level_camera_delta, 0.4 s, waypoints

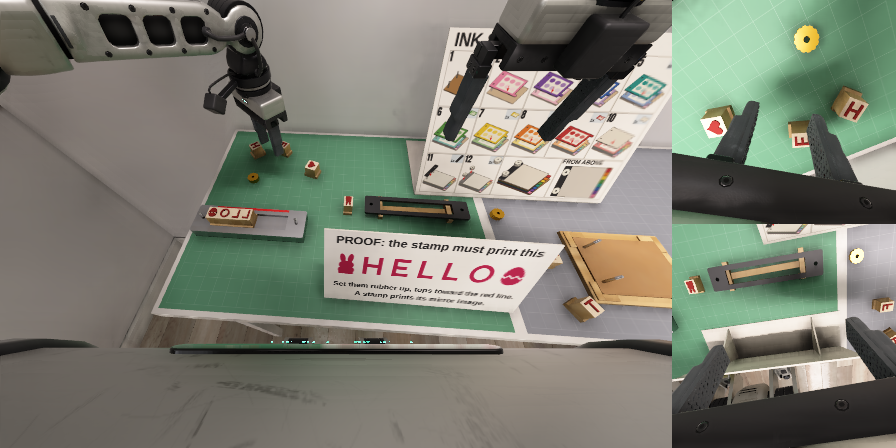R 202 174 241, 0 100 0, 100 0 0, 110. L -147 339 416, 0 100 0, -69 0 72, 46. Base. Head 0 59. Camera 418, 0 86 52, 100 0 0

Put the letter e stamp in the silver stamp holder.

R501500501500500500500 L508508548501472500501 B500500500
